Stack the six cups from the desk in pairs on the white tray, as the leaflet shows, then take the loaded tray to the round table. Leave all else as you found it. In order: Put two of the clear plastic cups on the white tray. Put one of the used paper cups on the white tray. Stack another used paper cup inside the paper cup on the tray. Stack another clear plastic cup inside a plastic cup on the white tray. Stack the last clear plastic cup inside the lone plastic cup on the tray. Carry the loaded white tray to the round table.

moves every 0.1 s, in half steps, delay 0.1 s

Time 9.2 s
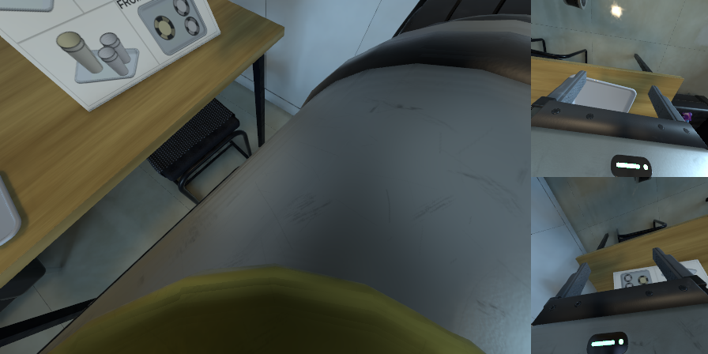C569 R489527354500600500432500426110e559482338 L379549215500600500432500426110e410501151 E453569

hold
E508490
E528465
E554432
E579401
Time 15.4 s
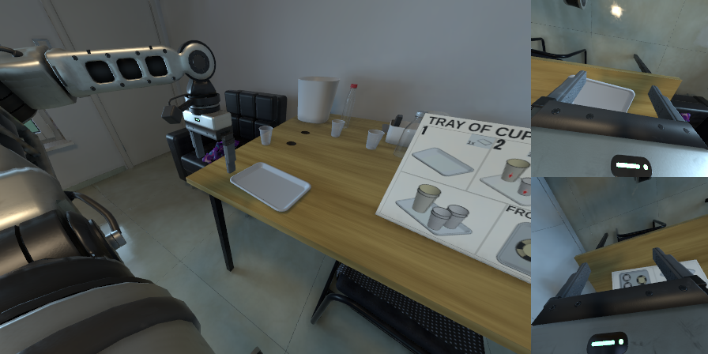C535 R616537252500600500421500561110e605492181 L468558351500600500421500561110e406510314 E538535

B501500527
R500500502 L498500500 B502500533
R500500502 B503500539
B503500544
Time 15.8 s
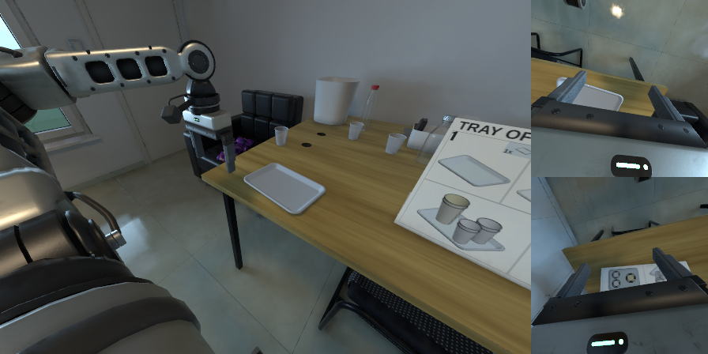C535 R616537252500600500421500561110e605492182 L468558351500600500421500561110e406511314 E538535

B503500549
B503500554
B504500559
L498500500 B504501563
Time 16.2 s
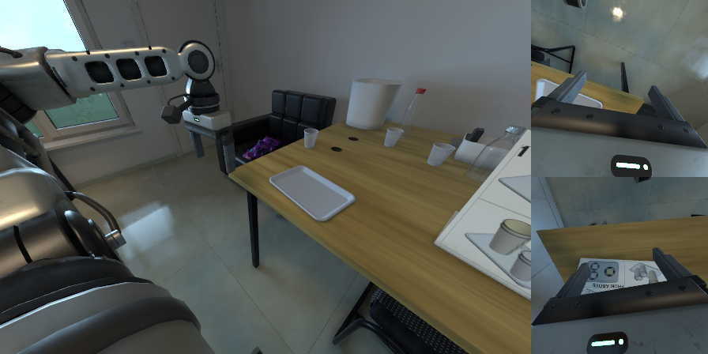C535 R616537252500600500421500561110e605492182 L468558351500600500421500561110e406511314 E538535

R500500502 B504501567
B504500570
B504500574
B505500577
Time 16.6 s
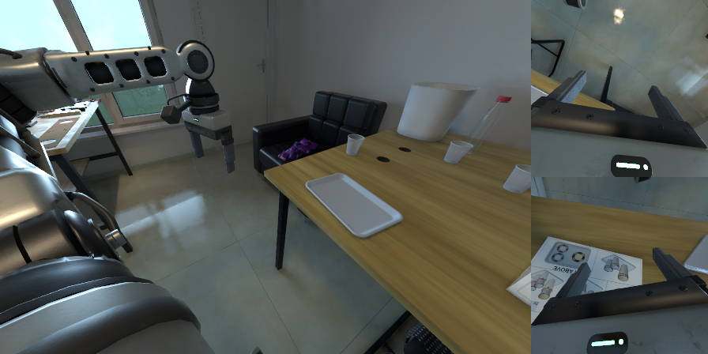C535 R615537253500600500421500561110e605492182 L468558350500600500421500561110e406511314 E538535

B505500579
B505500580
B505501581
B505501582
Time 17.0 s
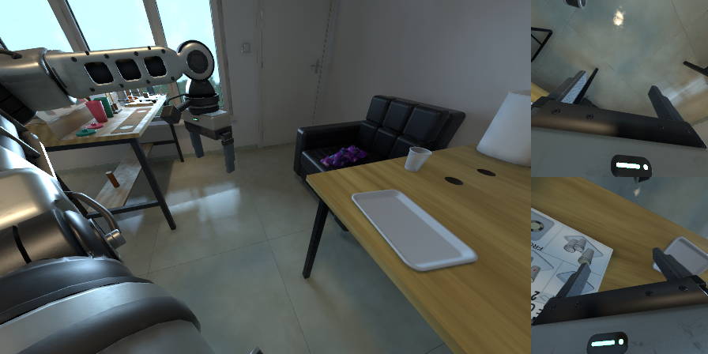C535 R616537253500600500421500561110e605492182 L468558351500600500421500561110e406511314 E538535

B505500583
B505500583
B505500583
B505501582
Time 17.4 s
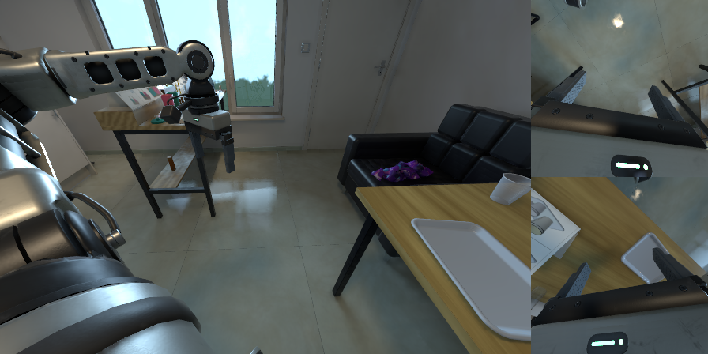C535 R616537253500600500421500561110e605492182 L468558350500600500421500561110e406511314 E538535

B505501580
B505500578
B505500575
B504500572
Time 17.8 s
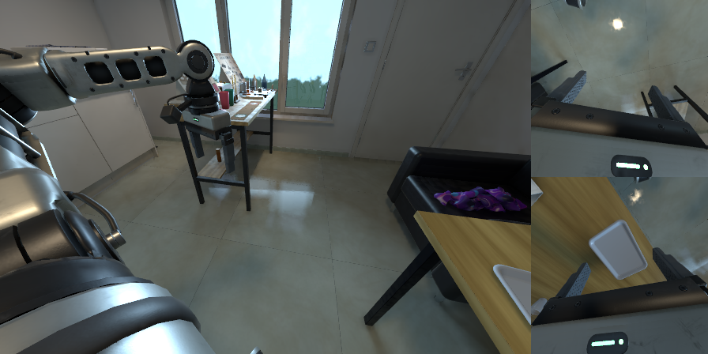C535 R615537253500600500421500561110e605492182 L468558351500600500421500561110e406511314 E538535

B504500569
B504500566
B504501562
B504501557
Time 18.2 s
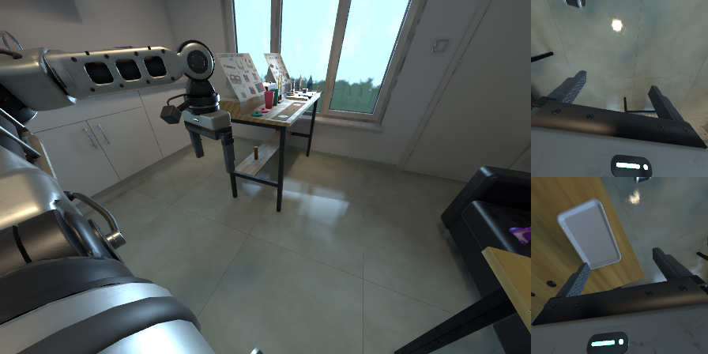C535 R615537253500600500421500561110e605492182 L468558350500600500421500561110e406511314 E538535

B503500552
B503500547
R500500498 B503500542
B502500537
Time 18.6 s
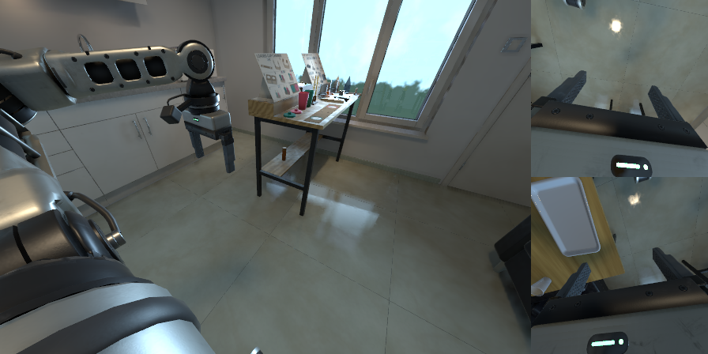C535 R615537252500600500421500561110e605492182 L468558350500600500421500561110e406511314 E538535

L502500500 B501500531
R500500498 B501500525
B502500519
B501500512
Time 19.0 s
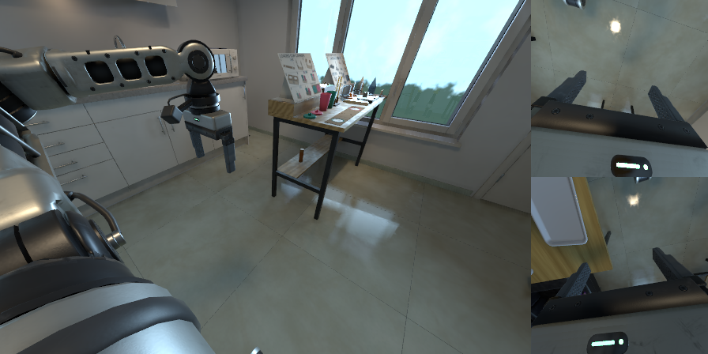C535 R615537252500600500421500561110e605492181 L468558351500600500421500561110e406511314 E538535

R500500498 L502500500 B500500506
B503500501
B512500500
B523500500
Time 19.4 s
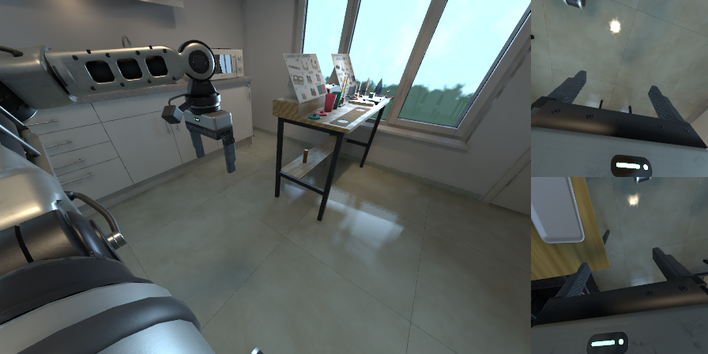C535 R615537252500600500421500561110e606492181 L468558351500600500421500561110e407510314 E538535

B534500500
B544500500
B552500500
B558500500
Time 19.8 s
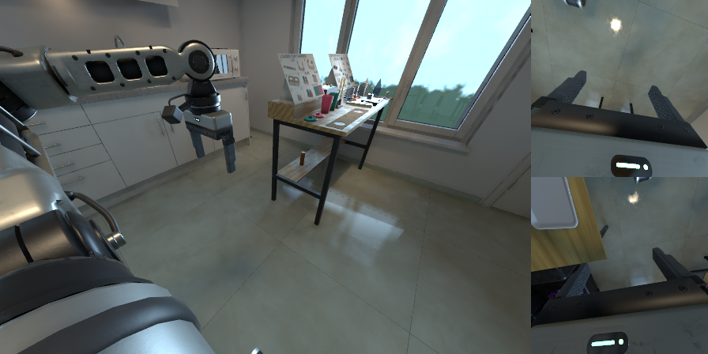C535 R615537252500600500421500561110e605492181 L468558351500600500421500561110e407510314 E538535

B562500500
B564500500
B564500500
B562500500
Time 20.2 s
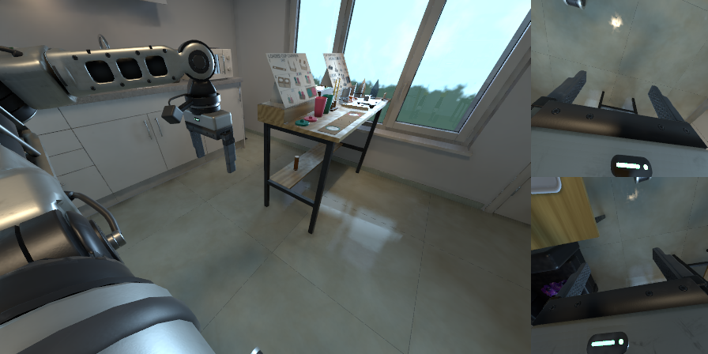C535 R615537252500600500421500561110e605492181 L468558351500600500421500561110e407510314 E538535

R500500500 B557500500
B551500500
B544500500
B535500500
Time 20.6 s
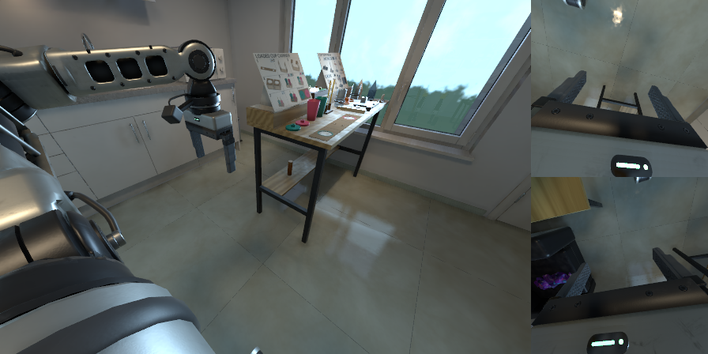C535 R615537252500600500421500561110e605492181 L468558350500600500421500561110e406510314 E538535

B524500500
B513500500
B504500499
B500500495
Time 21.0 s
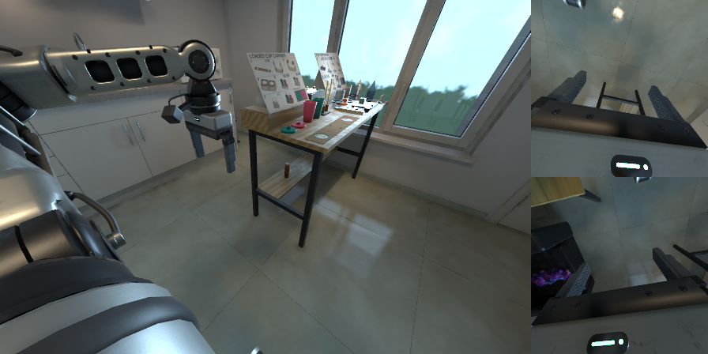C535 R615537252500600500421500561110e605492181 L468558350500600500421500561110e407510314 E538535

B500500489
B501500483
B502500478
B502500472
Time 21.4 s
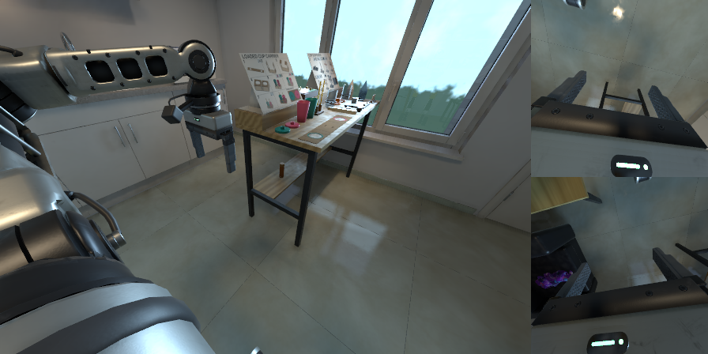C535 R615537252500600500421500561110e605492181 L468558351500600500421500561110e407510314 E538535

L502500500 B502500466
R500500498 B503500461
B503500456
B503500451
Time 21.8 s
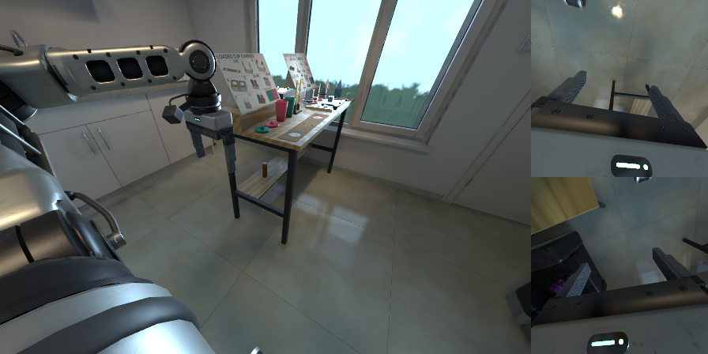C535 R615537252500600500421500561110e605492181 L469558350500600500421500561110e407510314 E538535

L500500500 B503500447
B503500442
R502500500 B504499438
L502500500 B504499434
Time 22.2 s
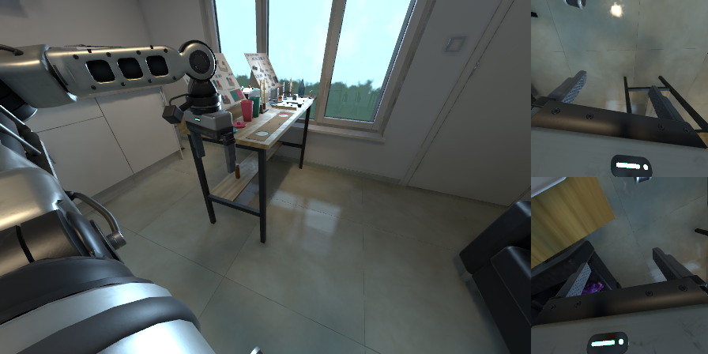C535 R616537252500600500421500561110e606492181 L469558351500600500421500561110e407510314 E538535

B504500431
B504500428
B504500425
R500500498 B504500422
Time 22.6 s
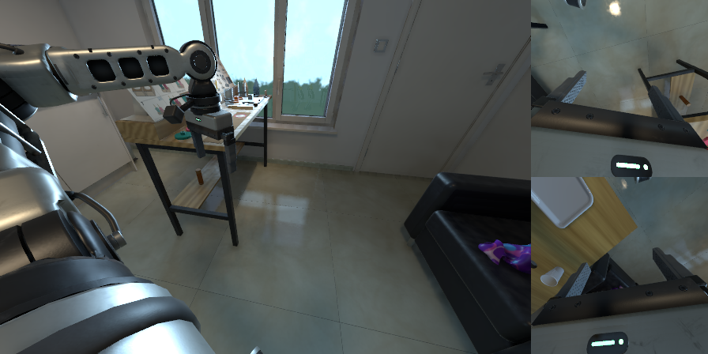C535 R616537252500600500421500561110e605492181 L469558351500600500421500561110e407510314 E538535

B504500420
B505499419
B505499418
B505500417
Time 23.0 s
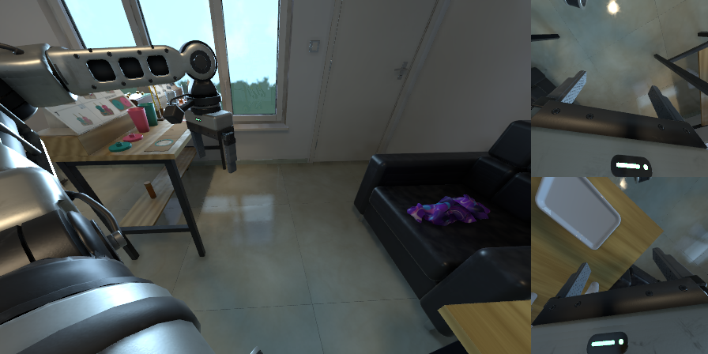C535 R616537252500600500421500561110e605492181 L469558351500600500421500561110e407510314 E538535

B505500416
B505500417
B504499417
B504499418
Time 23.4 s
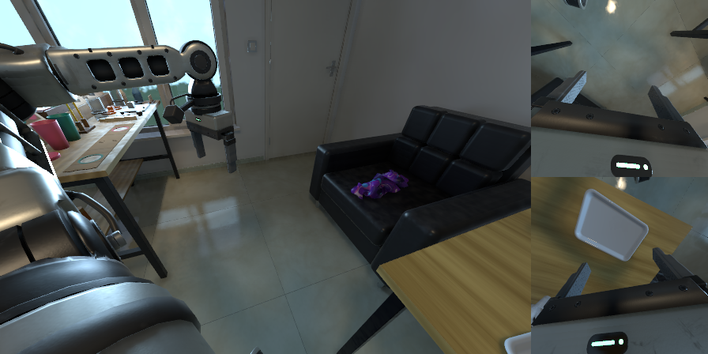C535 R616537252500600500421500561110e605492181 L469558351500600500421500561110e407510314 E538535

B505500419
B505500421
B504500423
B504500426
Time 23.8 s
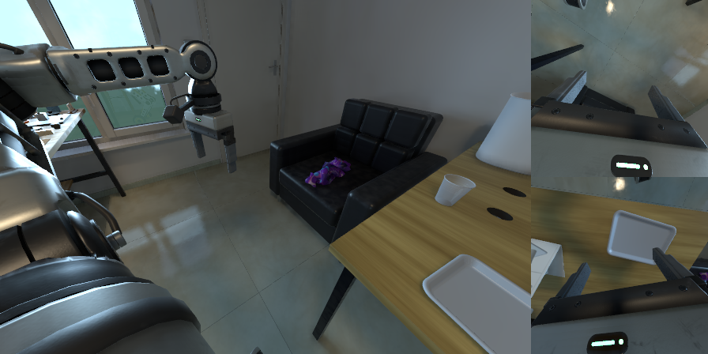C535 R616537252500600500421500561110e605492181 L469558351500600500421500561110e407510314 E538535

B504500429
B504499432
B504499435
R500500500 B504500439
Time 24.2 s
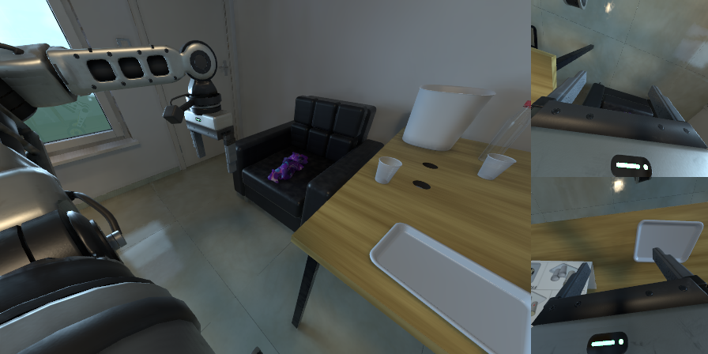C535 R616537252500600500421500561110e605492181 L469558351500600500421500561110e407510314 E538535

B503500444
L498500500 B503500449
R500500500 B502500453
B502500457
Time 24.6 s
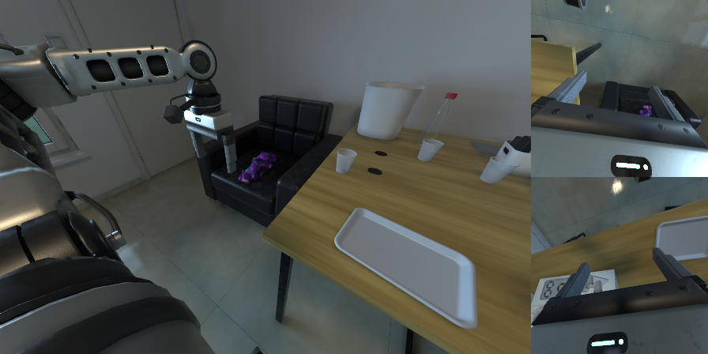C535 R616537252500600500421500561110e605492181 L469558351500600500421500561110e407510314 E538535

B502500463
B502500469
R500500502 B502500474
L498500500 B501500479
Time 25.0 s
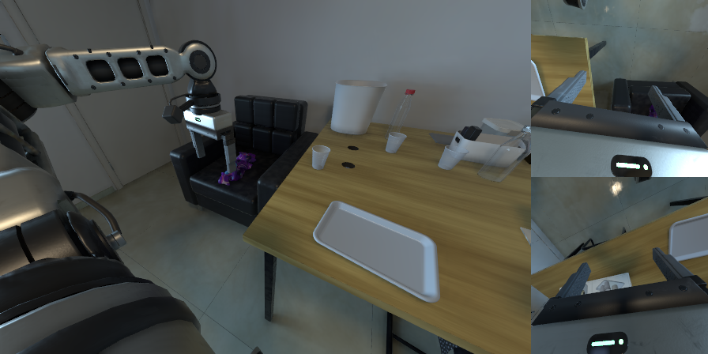C535 R616537252500600500421500561110e605492181 L469558351500600500421500561110e407510314 E538535

B501500485
R498500502 B501500492
hold
R500500500
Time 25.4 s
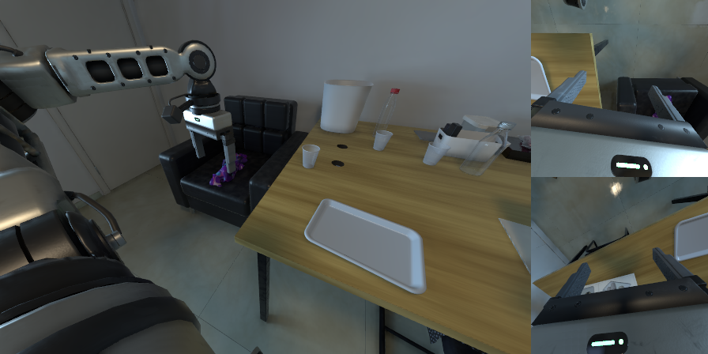C535 R615537252500600500421500561110e605492181 L468558351500600500421500561110e407510314 E538535

hold
hold
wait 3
L500502504500502498500
L500504508502504494500e494508498
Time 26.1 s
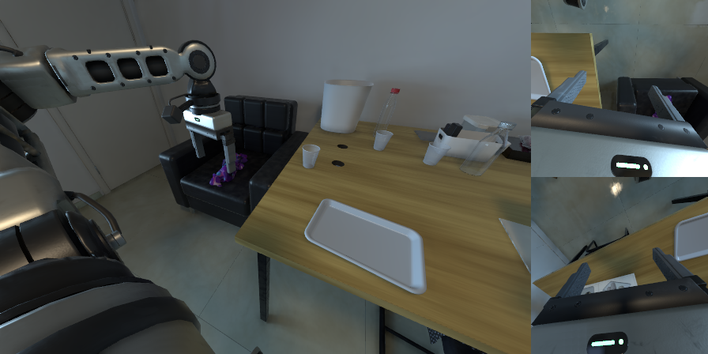C535 R616537252500600500421500561110e605492181 L468558351500600500421500561110e407511314 E538535

L500506510502506492500
L500506512502508490500e490516496
L500508516502510488500e488518494
L502510520504512486500e488524496
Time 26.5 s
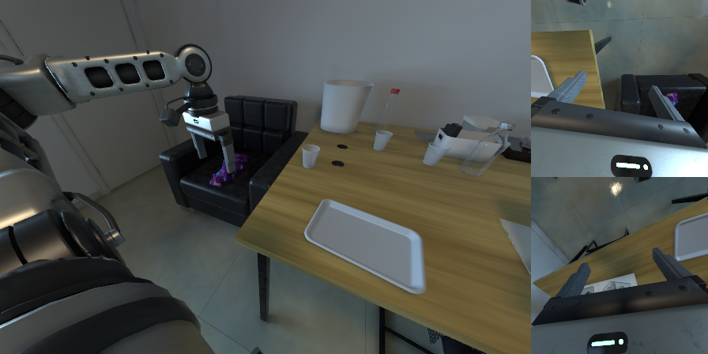C535 R616537252500600500421500561110e605492181 L468560353507600501425505565110e404514313 E538535

L506514522506514484500e488530498
L510516524508516482500e488534498
L514516526510520480500e490538500
L518518528510524480500
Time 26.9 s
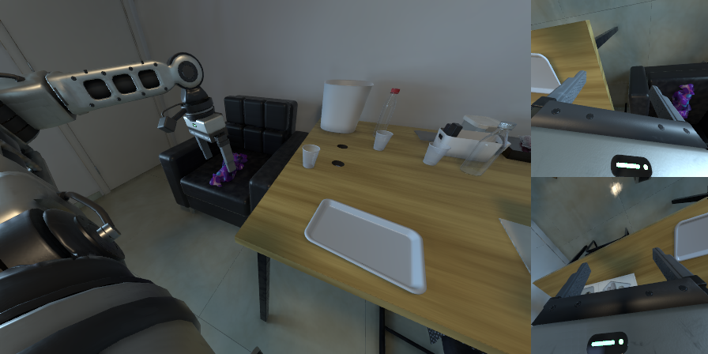C535 R616537252500600500421500561110e605492181 L470563358520598505434510574110e402522313 E538535

L526518530512526480500e498542506
L534518530516528480500e502544510
L542518531518530478500
L552516531522534478500e512542516
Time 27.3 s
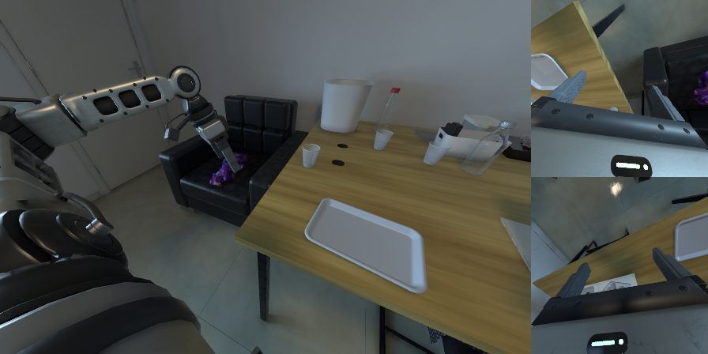C535 R616536252500600500421500561110e605492181 L476566365537593508453511588110e402531315 E538535

Re502500500 L562514529524536480500e520544522
L570508529528538482500e526538526
L586502529534544482500e536534534
L590500525536544487500e540526535
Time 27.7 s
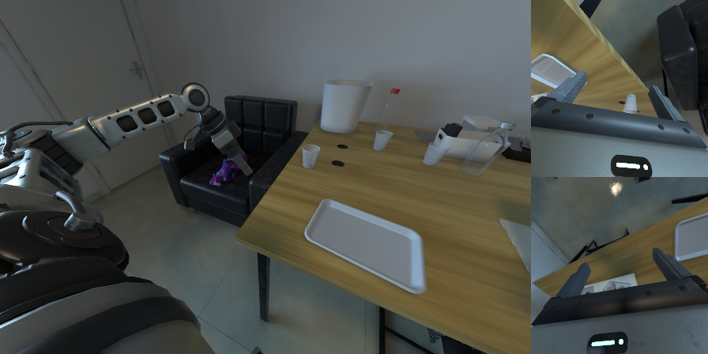C535 R616537252500600500421500561110e606492181 L491570371553584512481498598110e408541321 E538535

L592492521540546489500e542518535
L594488517544548493500e548512537
L594486517550548499500e553504537
L594484517558550507500e557494537
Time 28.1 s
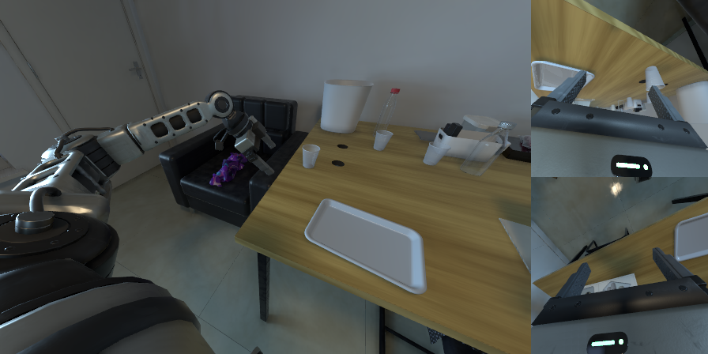C535 R616536252500600500421500561110e606492181 L511568375564575516516467593110e419543329 E538535

L594482515564552513500e561484537
L592476513566554515500e566478535
L588468511568552519500e562468529
L582462511570550521500e560458525
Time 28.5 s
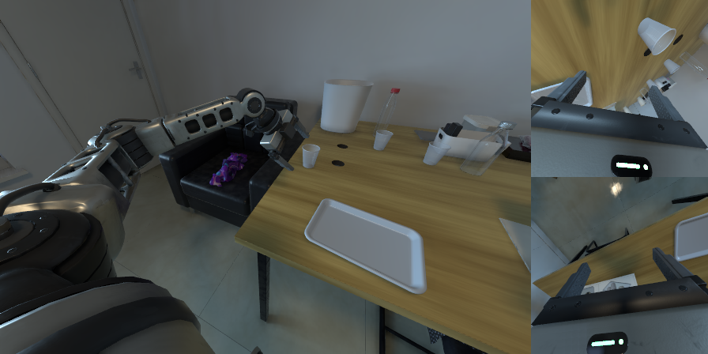C535 R616536252500600500421500561110e605492181 L532563378565571525552434554110e434538336 E538535

L576456509570548523500e558452517
L568452509568544525500e554450513
L560450509566540525500e548450507
L552448507564536525500e542448503
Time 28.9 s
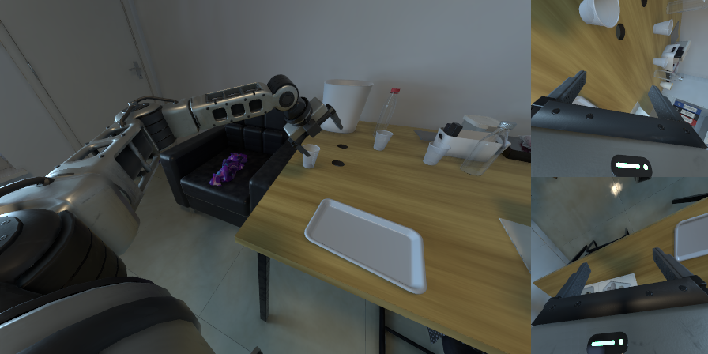C535 R616537252500600500421500561110e606492181 L549553380564566539574433493110e446527339 E538535

L544446507562532525500e538448499
L540446507558528525500e534448494
L532452508552524525500e530454492
L526452506548520523500e524458490
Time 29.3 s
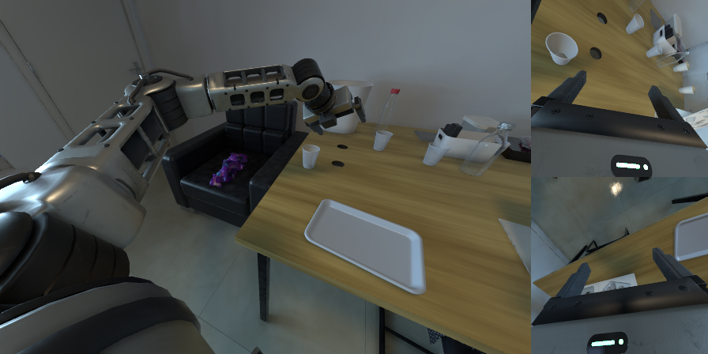C535 R616537252500600500421500561110e606492181 L558542382563557552577462449110e454516338 E538535

L520456504542518521500e520462490
L516462504534514516500
L512468504528510512500e512474490
L508478504520506510500
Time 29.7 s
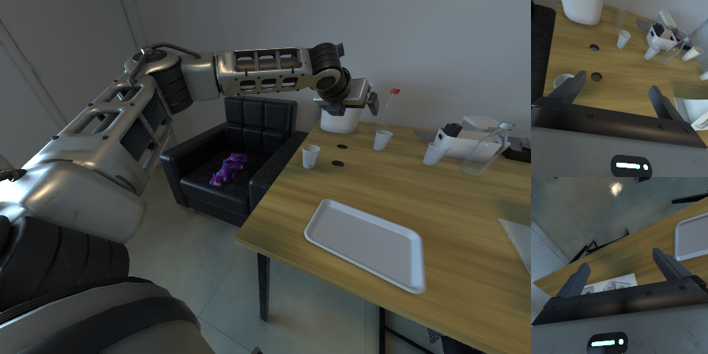C535 R616537252500600500421500561110e606492181 L563533383562550560573491432110e458509336 E538535

L506484502514504506500
L502492502506502504500
L500498500
hold
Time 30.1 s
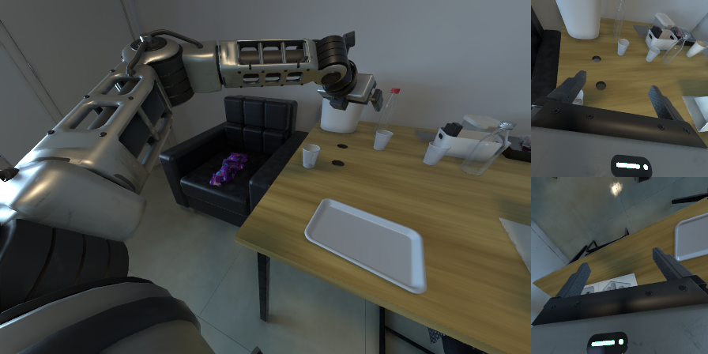C535 R616536252500600500421500561110e605492181 L564529383562547563571500430110e459507336 E538535

hold
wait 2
R500500500502502502500
R502502502506504504500e498500490
R504502504512508504500
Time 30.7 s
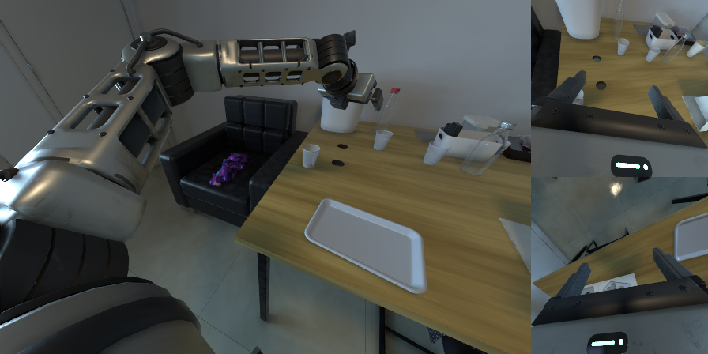C535 R616536252499600501421499562110e605492180 L564529383562547563571500430110e459507336 E538535

R502502504516510506500e498508476
R504502506522512510500e498512470
R506502510526516514500e498516464
R506500512530520516500e499522460
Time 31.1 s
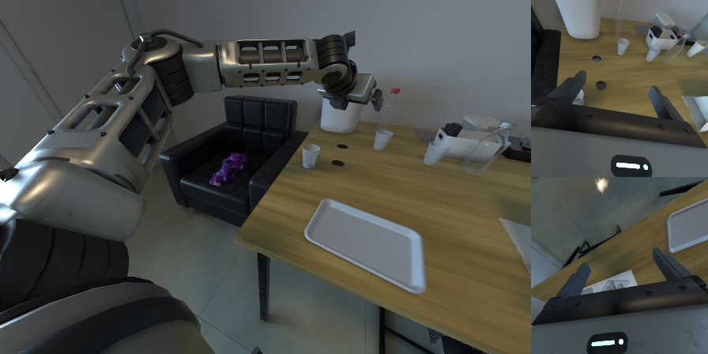C535 R616537253493599516428484567110e605495174 L564529383562547563571500430110e459507336 E538535

R506498518536522520500e499528456
R506494522542524523500e499536454
R508490526544526527500e499542454
R508484530548528531500e501550456
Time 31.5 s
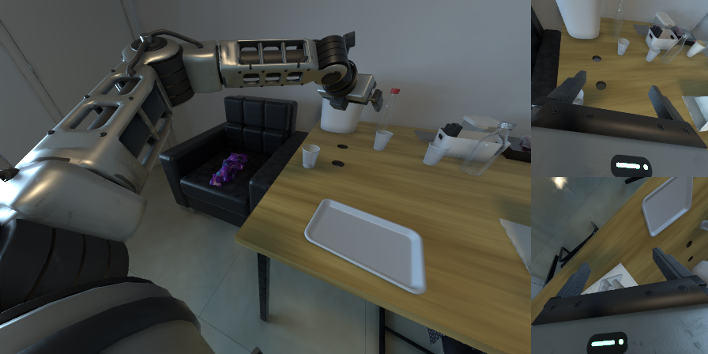C535 R618536258484588545445454570110e605502164 L563530383562547563571500430110e459507336 E538535

R512478534552530535500e503558458
R513472538553532541500e505564464
R513466542553532545500e506570472
R515460542553530549500e508576480
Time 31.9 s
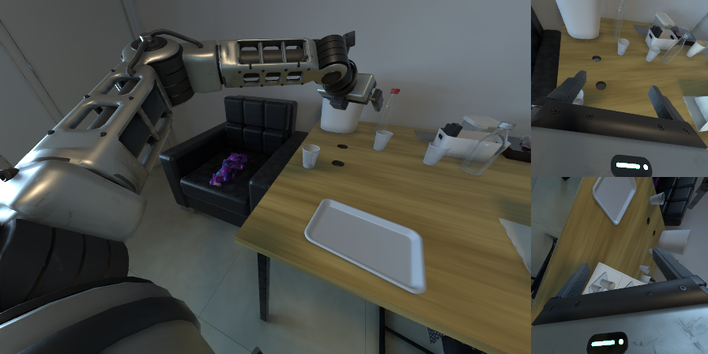C535 R620531266477557579479418553110e606516156 L564529383562547563571500430110e459507336 E538535

R517456544555528553500e512580492
R517456546553526557500
R515458550549524563500
R515462554545522567500e522580532
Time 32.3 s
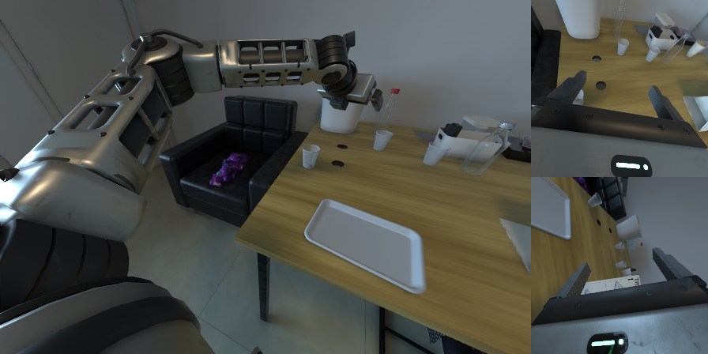C535 R624522276482511598525404515110e609534157 L564529383562547563571500430110e459507336 E538535

R509468558541518567500e521570544
R497474564533512566500
R487486572525508568500
R475494578519506568500
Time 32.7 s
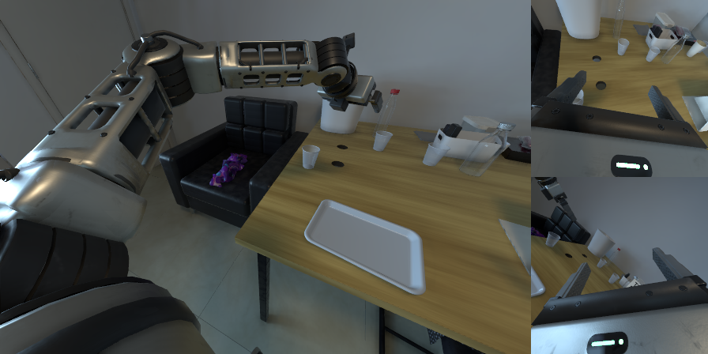C535 R625516289498477597570430485110e614549169 L563530383562547563571500430110e459507336 E538535

R467504580509506564500e523526582
R465516576501506562500e519516582
R467532570493508558500
R467538562487510552500e513492572
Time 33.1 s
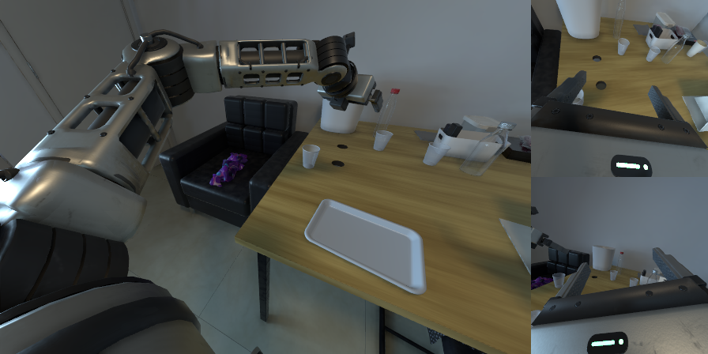C535 R618518307515474595594473478110e618552188 L563530383562547563571500430110e459507336 E538535

R467546554483512546500e511482568
R465548544481514540500e507478566
R462552535478514534500e503474562
R462552525478516528500e499470560
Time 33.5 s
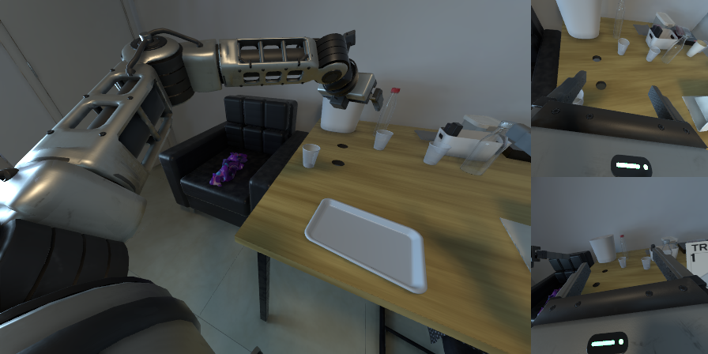C535 R610527318530494595595503470110e620547203 L564529383562547563571500430110e459507336 E538535

R466552516478518522500e497468556
R470550508478518516500e497466550
R472544500478518510500e495466546
R478538494480518506500e493468542
